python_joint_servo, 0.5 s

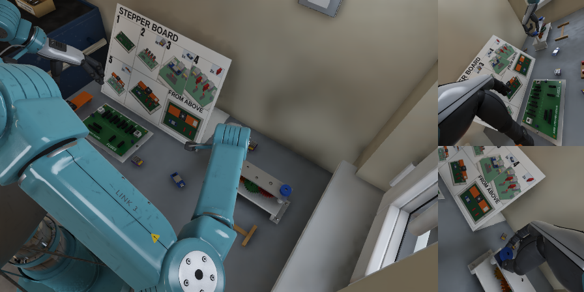R joints -37 54 24 114 54 -46 5, 334 -466 117, 0 0 -100, 100 4 0, 11, tips 10 29 124, 21 65 125, 7 44 70. L joints 39 20 -59 119 33 -80 18, 367 -15 180, 0 0 -100, -59 80 0, 96, tips 15 12 123, 21 -106 124, 4 -106 125. Torso joints 405. Base. Camera -119 -539 786, 57 12 -81, 31 -95 7
right.servo_j([-0.639, 0.947, 0.424, 1.991, 0.935, -0.807, 0.094])
right.gripper.move(0.011)
right.move_thumb(0.010, 0.029, 0.124)
right.move_index(0.021, 0.065, 0.125)
right.move_middle(0.007, 0.044, 0.070)
left.servo_j([0.674, 0.355, -1.022, 2.076, 0.574, -1.391, 0.315])
left.gripper.move(0.096)
left.move_thumb(0.015, 0.012, 0.123)
left.move_index(0.021, -0.106, 0.124)
left.move_middle(0.004, -0.106, 0.125)
torso.move(0.405)
base.move(0.000, 0.000, 0.000)

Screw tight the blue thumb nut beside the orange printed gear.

right.servo_j([-0.640, 0.946, 0.425, 1.993, 0.933, -0.808, 0.095])
right.gripper.move(0.018)
right.move_thumb(0.018, 0.023, 0.124)
right.move_index(0.014, 0.070, 0.125)
right.move_middle(0.007, 0.044, 0.069)
